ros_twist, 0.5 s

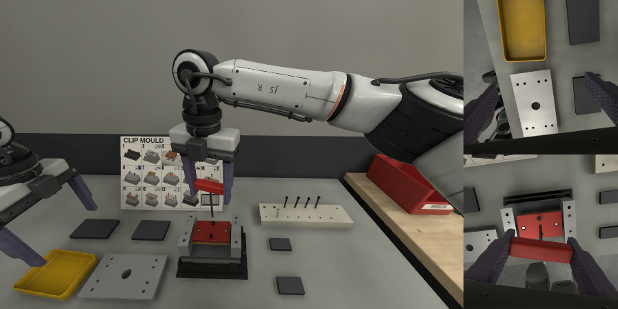R 433 48 253, 0 0 -100, -30 -95 0, 75. L 392 395 178, 0 0 -100, 100 -4 0, 128. Base. Camera 160 -1 527, 86 -1 -51, -1 -100 0

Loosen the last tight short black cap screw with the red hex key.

right_twist: {linear: {x: -0.013, y: 0.001, z: 0.002}, angular: {x: -0.01, y: 0.00, z: -1.82}}
right_gripper: {position: 0.065}
left_twist: {linear: {x: 0.000, y: 0.000, z: 0.000}, angular: {x: 0.00, y: 0.00, z: 0.00}}
left_gripper: {position: 0.128}
cmd_vel: {linear: {x: 0.000, y: 0.000}, angular: {z: 0.000}}
